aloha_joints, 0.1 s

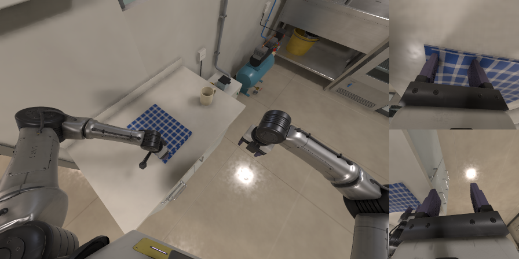R joints 67 38 -72 117 75 -101 97, 447 -140 196, 0 0 -100, -38 -93 0, 64. L joints 68 57 -109 124 57 -67 54, 348 251 17, 0 0 -100, 37 93 0, 64. Torso joints 449. Base. Head 18 64. Camera 219 19 697, 42 14 -90, 31 -95 0
[1.187, 0.986, -1.905, 2.156, 0.996, -1.171, 0.941, 0.68, 1.170, 0.663, -1.251, 2.041, 1.314, -1.768, 1.689, 0.68, 0.449, 0.000, 0.000, 0.000, 0.316, 1.118]

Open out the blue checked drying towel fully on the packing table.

[1.185, 0.985, -1.906, 2.152, 0.993, -1.168, 0.941, 0.57, 1.171, 0.664, -1.251, 2.042, 1.316, -1.768, 1.689, 0.68, 0.449, 0.000, 0.000, 0.000, 0.314, 1.118]
